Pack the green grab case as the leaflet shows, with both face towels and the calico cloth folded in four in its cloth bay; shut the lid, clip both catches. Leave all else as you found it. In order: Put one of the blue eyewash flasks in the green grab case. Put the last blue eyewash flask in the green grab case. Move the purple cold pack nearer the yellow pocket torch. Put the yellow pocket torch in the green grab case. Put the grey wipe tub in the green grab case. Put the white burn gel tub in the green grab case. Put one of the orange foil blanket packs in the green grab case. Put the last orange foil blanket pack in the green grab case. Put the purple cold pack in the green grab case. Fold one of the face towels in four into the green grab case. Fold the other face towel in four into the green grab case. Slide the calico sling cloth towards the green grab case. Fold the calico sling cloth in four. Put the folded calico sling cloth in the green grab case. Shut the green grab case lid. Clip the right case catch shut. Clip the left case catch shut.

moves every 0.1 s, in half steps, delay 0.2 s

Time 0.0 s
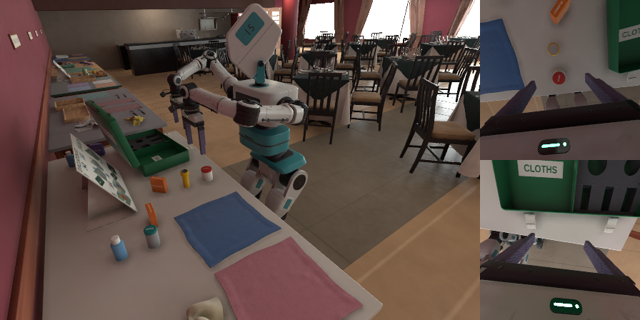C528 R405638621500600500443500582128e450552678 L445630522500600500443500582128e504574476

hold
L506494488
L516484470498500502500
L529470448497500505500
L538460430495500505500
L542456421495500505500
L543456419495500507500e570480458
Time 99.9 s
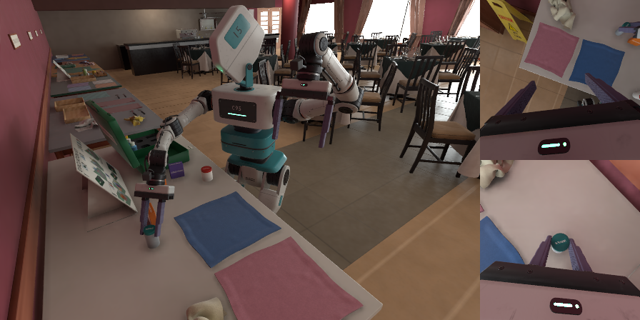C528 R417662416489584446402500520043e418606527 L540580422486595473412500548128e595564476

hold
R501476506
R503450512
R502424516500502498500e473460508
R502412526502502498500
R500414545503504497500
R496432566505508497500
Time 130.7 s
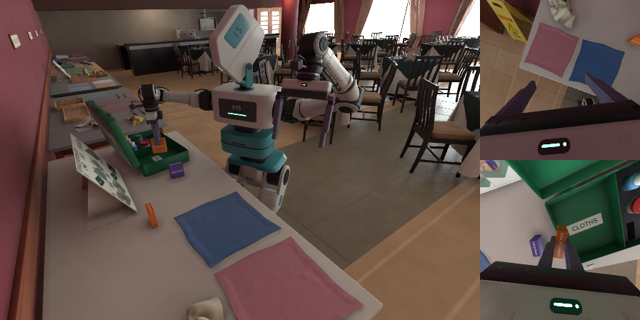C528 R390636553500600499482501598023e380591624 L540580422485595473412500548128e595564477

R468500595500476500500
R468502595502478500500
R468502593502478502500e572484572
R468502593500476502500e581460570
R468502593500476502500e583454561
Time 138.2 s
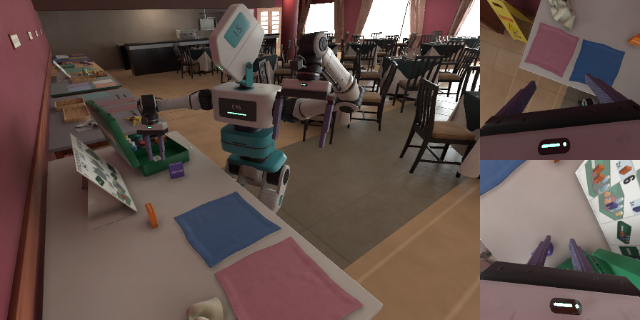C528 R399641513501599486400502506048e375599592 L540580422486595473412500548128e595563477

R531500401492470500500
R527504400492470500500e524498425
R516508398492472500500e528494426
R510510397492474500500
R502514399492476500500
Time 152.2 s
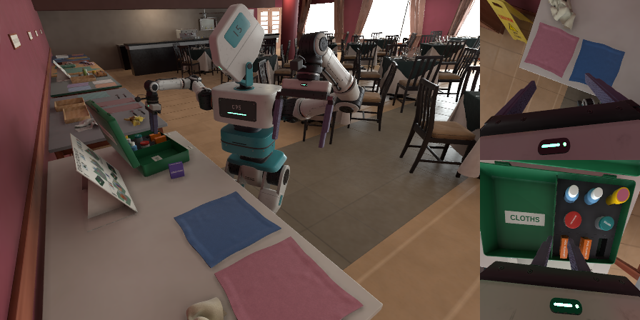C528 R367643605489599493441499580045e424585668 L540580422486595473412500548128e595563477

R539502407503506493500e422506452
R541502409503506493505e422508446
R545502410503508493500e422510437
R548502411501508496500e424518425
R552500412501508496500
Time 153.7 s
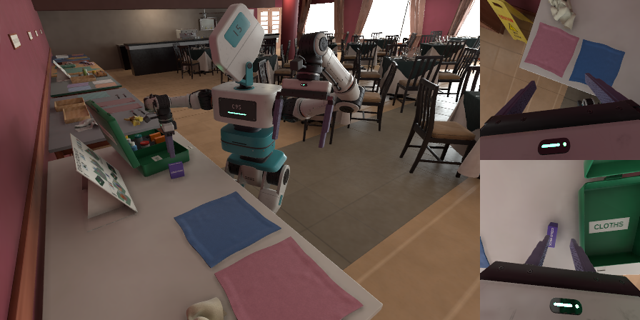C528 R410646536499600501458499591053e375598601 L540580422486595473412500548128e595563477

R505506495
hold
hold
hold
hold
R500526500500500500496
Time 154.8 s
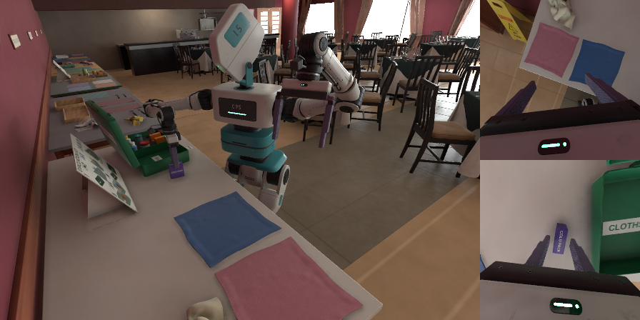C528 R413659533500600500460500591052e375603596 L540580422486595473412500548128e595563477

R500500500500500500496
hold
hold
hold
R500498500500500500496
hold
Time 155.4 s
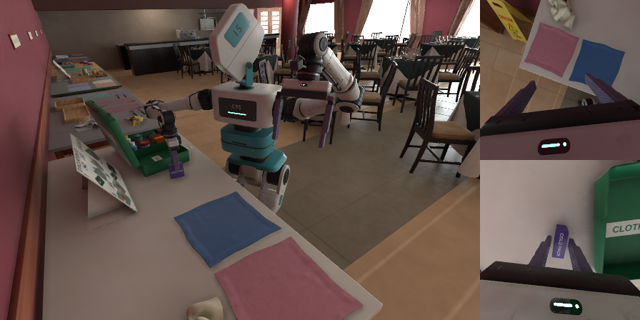C528 R413662533500600500459500591044e375605597 L540580422486595473412500548128e595563477

R500500500500500500496
hold
R500500500500500500496
hold
R500500500500500500496
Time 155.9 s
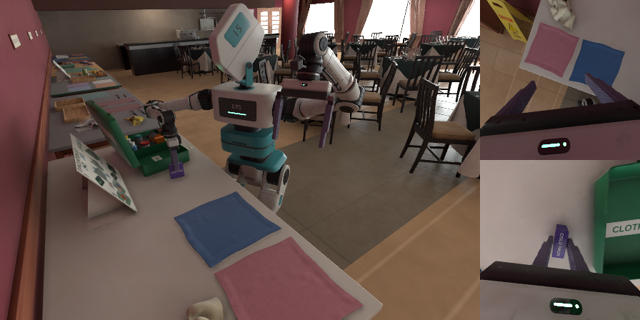C528 R413662533500600500459500591036e375604597 L540580422486595473412500548128e595563477

hold
R500500500500500500496
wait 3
R500476500
R500450500
R500424500500500498500
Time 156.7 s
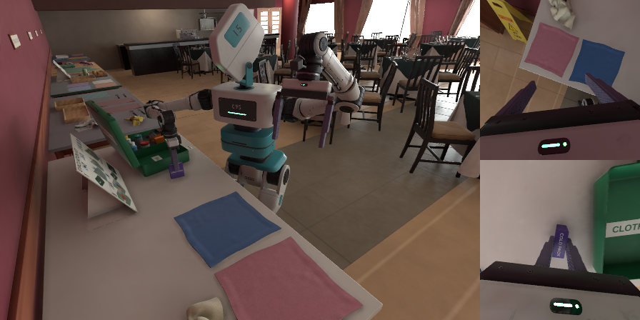C528 R413662533500600500459500591030e375604597 L540580422486595473412500548128e595563477

R495408505
R480410521502498500500
R464426539502496500500
R448454559500496500500
R436480572500494500500
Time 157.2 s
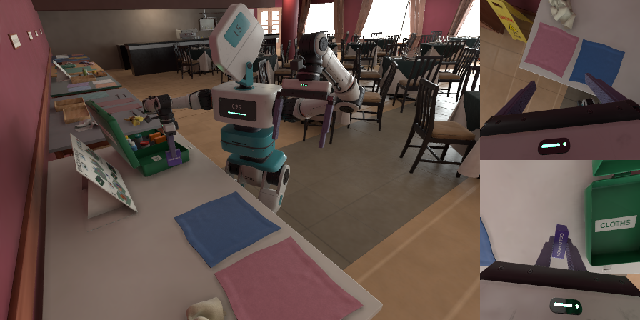C528 R411642535500600500459500591030e375598596 L540580422486595473412500548128e595563477

R433494577500492500500
R433498575502492502500
R433498575502494502500
R433498575500494502500e541480593
R436498578500492502500e548484586
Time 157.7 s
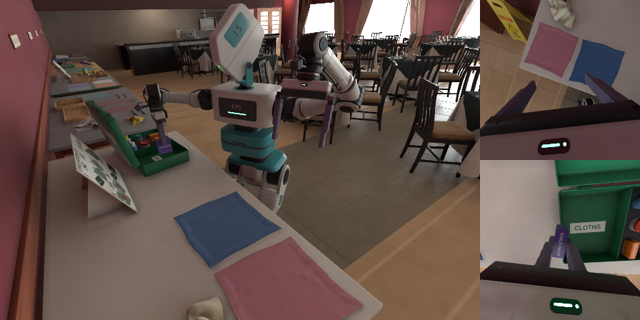C528 R395636553501600499453501588030e379592623 L540580422485595473412500548128e595563477

R436498580500492500500e549488573
R438498582500494500500
R443498583500494502500
R447498586502494502500
R450500589502494502500
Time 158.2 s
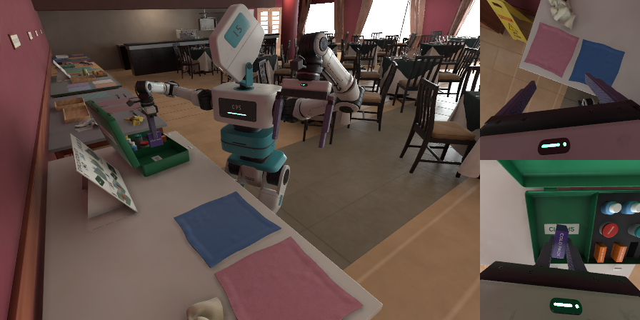C528 R377635575501600499448502585030e393588646 L540580422486595473412500548128e595564477

R453498591500494502500e555476543
R457498590500494502500
R459496591502494502500
R459498593502494502500
R459498593500494500500e535484519
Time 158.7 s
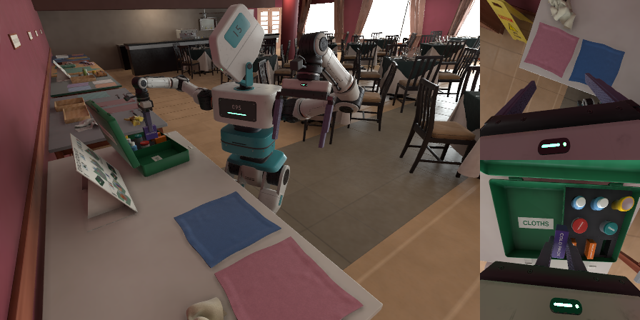C528 R364635599501600499443501582030e408583659 L540580422485595473412500548128e595564477

R459498593500494500500e530478514
R459498593502496502500e523484509
R459500591502496502500
R462508588500494502500
R469520583
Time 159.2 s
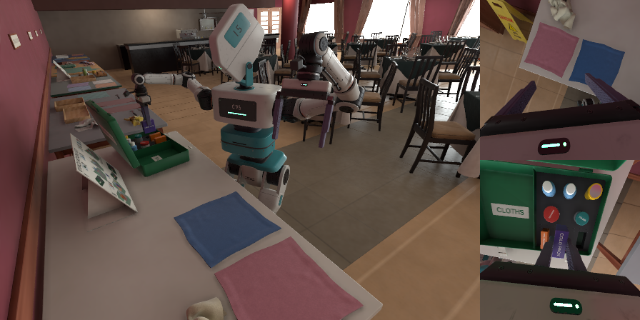C528 R353635625501600499439501579030e416579663 L540580422485595473412500548128e595564477

R481542562502498502500
R492558537502498502500
R498554519
R500538510
R501518504
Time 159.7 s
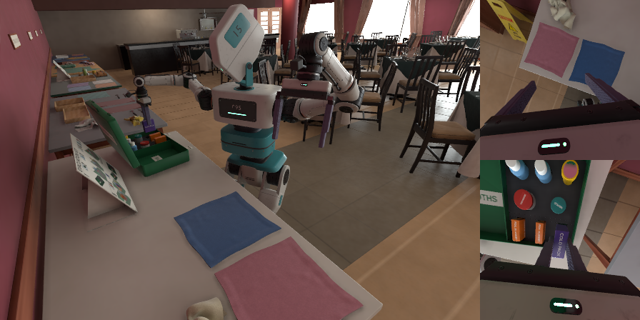C528 R346644644500600500436501577030e418581665 L540580422485595473412500548128e595564477

hold
hold
hold
R500502500
R500506500
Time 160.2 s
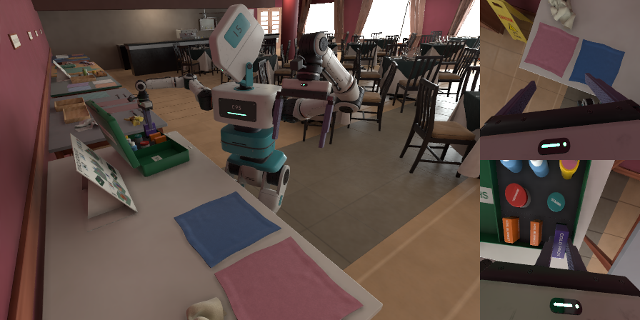C528 R346649645500600500436500577030e419582665 L540580422486595473412500548128e595564477

R500510498
R500512498
R500510500
R500510500
R500510498
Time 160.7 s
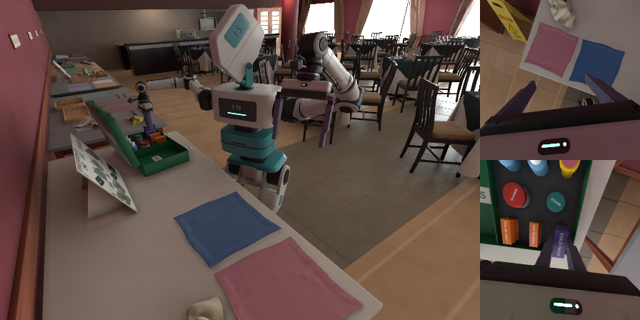C528 R346651645500600500436500577030e419583665 L540580422486595473412500548128e595564477

R500510498
R500510500
R502510500
R502510500
R500510500
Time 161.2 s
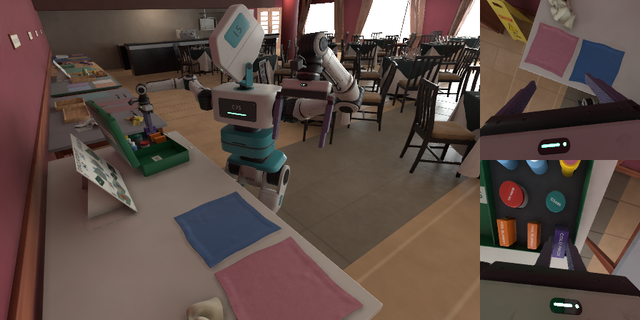C528 R346654645500600500436500577030e419584665 L540580422486595473412500548128e595564477

R500510500
R500510500
R500510500
R500512500
R500512500
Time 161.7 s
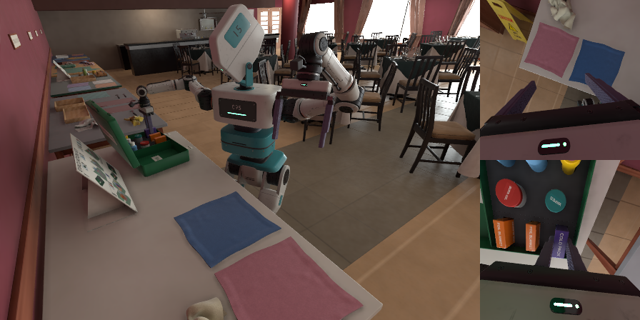C528 R346657645500600500436500577030e419584665 L540580422486595473412500548128e595564477

R500510500
R500510500
R500510500
R500508500
R500506500
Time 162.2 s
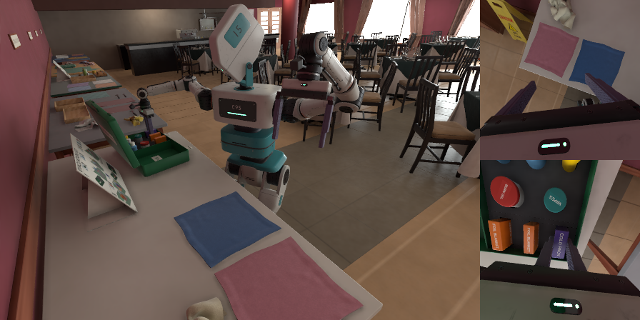C528 R346661645500600500436500577030e418585665 L540580422486595473412500548128e595564477

hold
hold
R498500500500500500500
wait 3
R500502500500500500510
hold
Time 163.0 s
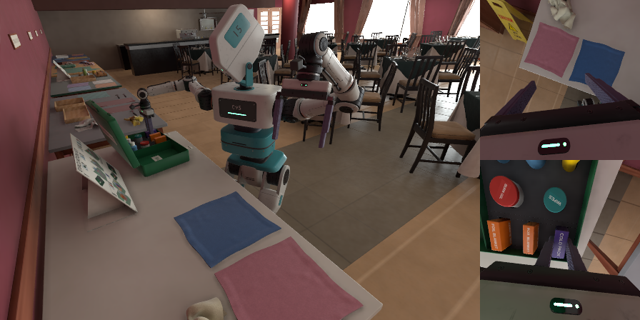C528 R346661645500600500436500577030e419585665 L540580422486595473412500548128e595564477

hold
hold
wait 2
R500480500 L499506506500496500500
R500458500 L499516513502490502494
R503436497 L498524519504484501500e514504507
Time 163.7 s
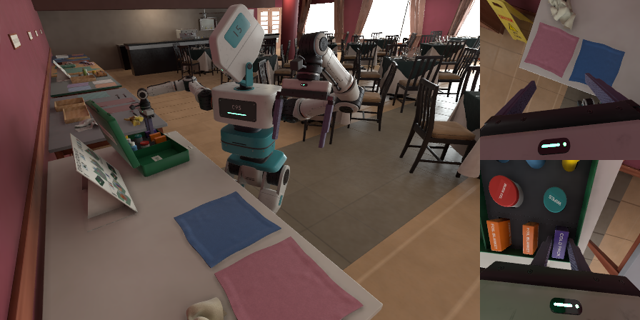C528 R346661645500600500436500577040e419585665 L540580422486595473412500548128e595564477

R506424488500498500500 L497528523504480501490
R516436462500492500500 L497528525504478501500
R530458434500484500500 L498532527506478501495
R538478416500480498500 L497532525506480501500
R541492409500480498503 L497530525505480503496
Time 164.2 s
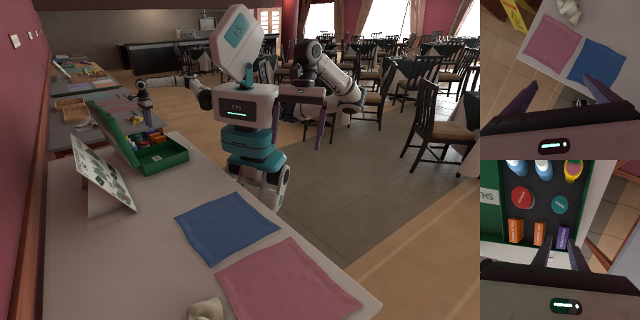C528 R348645641499600499434500575040e420581665 L539586428489596473406498534118e599566478

R542498404500478498500 L498528527505478503500
R542498404500478498500e477508491 L498530527506478501496
R542498404500478498500 L497530525506480501500
R542498404500478500500 L496530526505480503496
R544498406500478500500 L496530526505480503500
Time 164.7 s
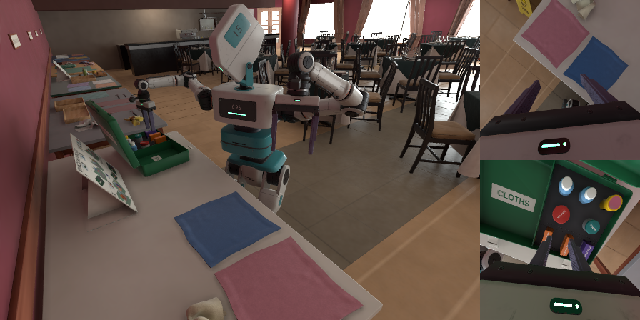C528 R359642617500600500420500560043e417580664 L539595435493597476401496513105e602569478

R547498407498478498500 L497530525506480501496
R547498409498476498503 L498530527506478501500
R550498411500476498500e446516461 L496530528504478501496
R556498412500474498500e443522455 L498530527504480501500
R558500413498472498500 L497530525507480503496
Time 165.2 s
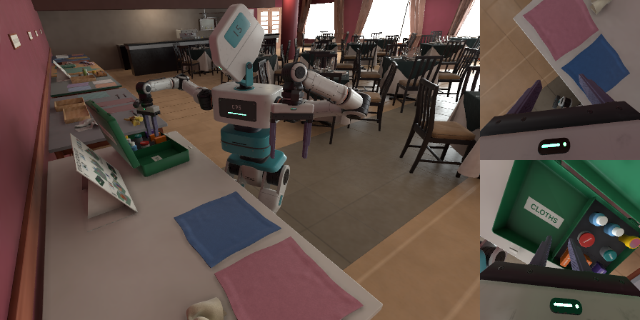C528 R371641591499600500409499542043e406581657 L538603442496598479400494493097e604571479

R561500417498472498500 L497528525507478503500
R564498418500472498500 L496530526504478501495
R564500420500470500500 L496530528504480501500
R567500423500468500500 L496530528504480501496
R571500425500468498503 L496530528505480503500e507502505
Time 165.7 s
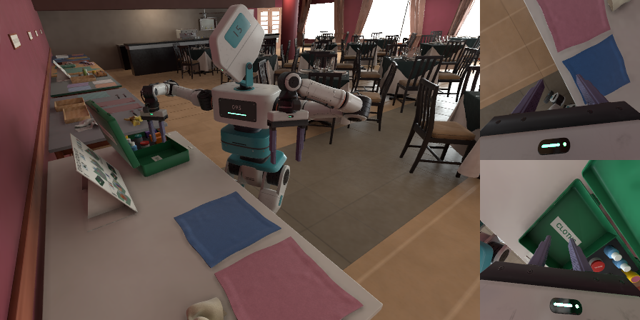C528 R387641567500600500401500517046e389587641 L537611449499599483404494472084e605574479

R571500425500468498500 L496530526507480503496
R571500425498468498500 L497528525506478501500
R571500425498468498500e479524380 L497530525504478501496
R574500426500468500500e487502380 L496530528505480503500
R574500428500468500500e497478388 L496530528505480503496
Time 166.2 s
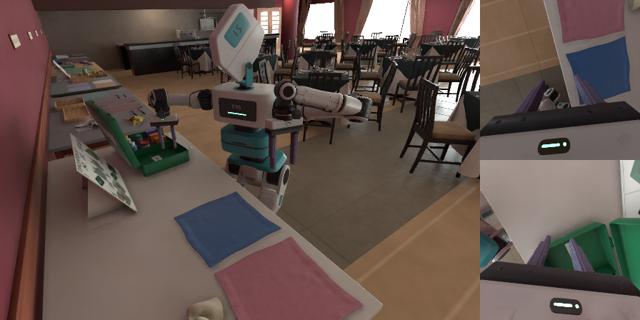C528 R406641546500600500401500487049e376597611 L536620457501599487412495453076e606575480

R577502431500468498500e507466394 L496530526504480501500
R580502435498466498500e518474396 L496530528506478501496
R585502442498466498500e525472400 L496530528507478503500
R591502447498466498500e535472400 L497528525505480503496
R592504455500464498500 L497528525504480501500
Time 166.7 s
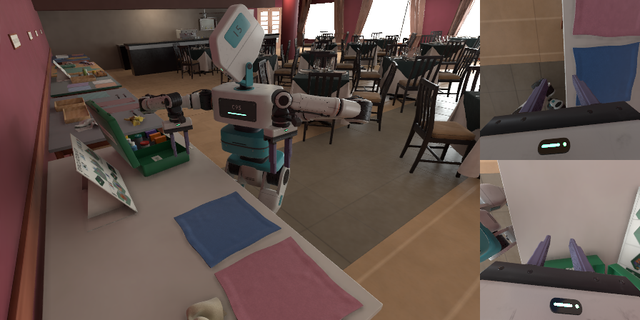C528 R427641527499600501410500457049e376593578 L535628464502600492423496436064e607577480

R594506461500464498500 L496530528504478501496
R597506466498466498500 L494530528505478503500
R600504471498466498500 L496528526505480503496
R601504475500464498500 L496530526504480501500
R595506477500466500500 L496528526504480501500
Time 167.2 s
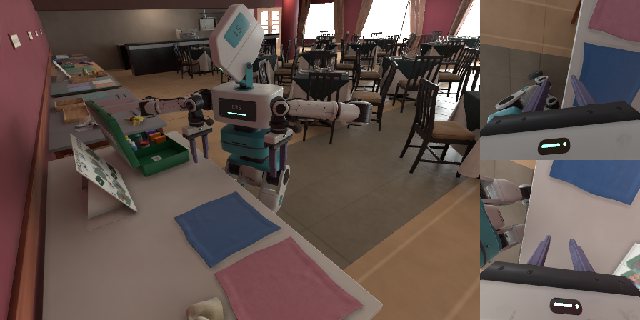C528 R453642515500600500429500430049e389589551 L534636471501600496438497422056e608579480

R576506481498474500500 L497522521504484501500
R552502486498482498500 L499516515502488502500
R525500492500490498500 L497508507502494502500
R508500498 L498502502502498502497
R500500500500500498500
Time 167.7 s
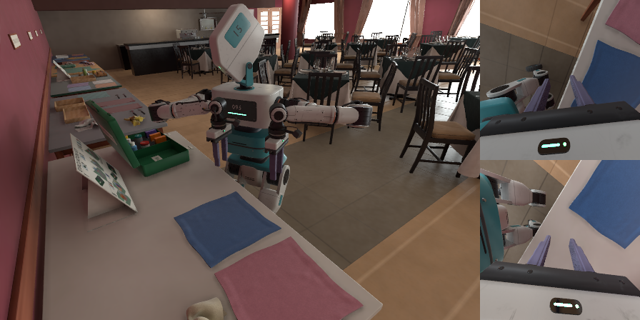C528 R475643509499600500451500413049e406589534 L533643477501600499452500413052e608581480

R500500500
hold
hold
hold
hold
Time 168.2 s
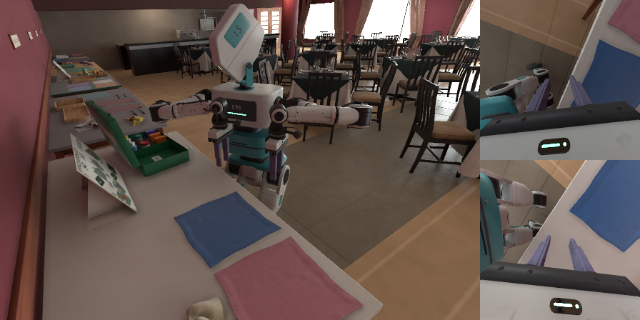C528 R476643509500600500452500412049e406589533 L533643478500600500452500412049e608581480

B500500502
B499500508
B499500517
B498500526
L502500500 B497500534
B497500542
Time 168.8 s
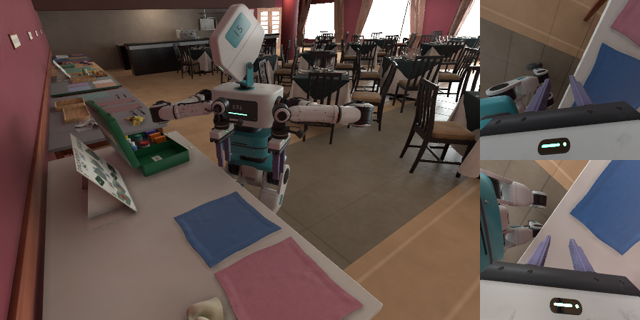C528 R479643508500600500455500411049e407589531 L537643479500600500455500410049e610581482

B496500549
R502500500 B496500556
L502500502 B495500562
B495499568
B494499572
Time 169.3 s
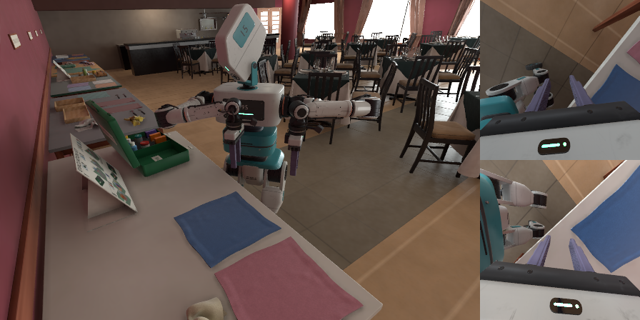C528 R493643505500600500472500404049e418589516 L555643487500600500472500404049e626581502

B494500576
B494500579
B494499580
R500500500 B494499581
B494500580
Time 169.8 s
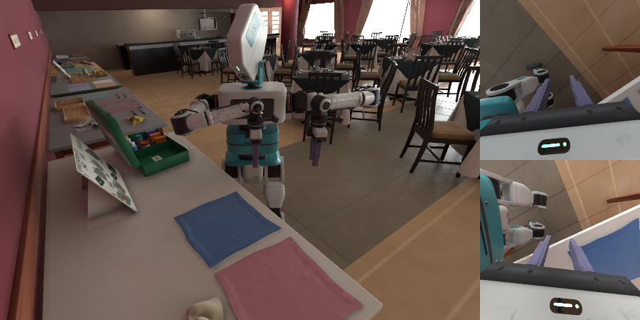C528 R516643506500600500501500400049e440589495 L581643506499600500501500400049e644581541

B494500579
B494500577
B494499574
B495499570
B495500565
